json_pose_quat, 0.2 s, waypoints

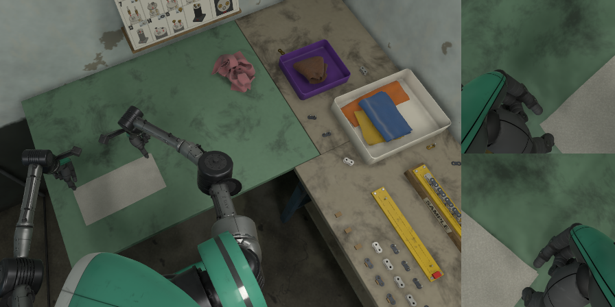R 576 -123 861, -50 -7 -86, 85 12 -50, 17, tips 15 25 124, 16 69 125, 6 44 74, -10 40 66, -22 39 60. L 574 135 863, -50 7 -87, -86 12 50, 16, tips 15 -26 124, 15 -68 125, 6 -44 74, -10 -40 66, -22 -39 59. Base. Camera -18 -180 2042, 35 -17 -92, -44 -90 0
{"right": {"position": [0.576, -0.123, 0.861], "rotation": [0.172, -0.632, -0.729, 0.197], "gripper": 0.017, "thumb": [0.015, 0.025, 0.124], "index": [0.016, 0.069, 0.125], "middle": [0.006, 0.044, 0.074], "ring": [-0.010, 0.040, 0.066], "little": [-0.022, 0.039, 0.060]}, "left": {"position": [0.574, 0.135, 0.863], "rotation": [0.169, 0.634, -0.729, -0.197], "gripper": 0.016, "thumb": [0.015, -0.026, 0.124], "index": [0.015, -0.068, 0.125], "middle": [0.006, -0.044, 0.074], "ring": [-0.010, -0.040, 0.066], "little": [-0.022, -0.039, 0.059]}, "base": [0.000, 0.000, 0.000]}

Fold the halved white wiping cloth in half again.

{"right": {"position": [0.578, -0.123, 0.872], "rotation": [0.172, -0.632, -0.730, 0.197], "thumb": [0.015, 0.024, 0.124], "index": [0.015, 0.069, 0.125]}, "left": {"position": [0.577, 0.135, 0.874], "rotation": [0.169, 0.634, -0.728, -0.198], "gripper": 0.017, "thumb": [0.015, -0.024, 0.124], "index": [0.014, -0.070, 0.125], "little": [-0.021, -0.039, 0.059]}}
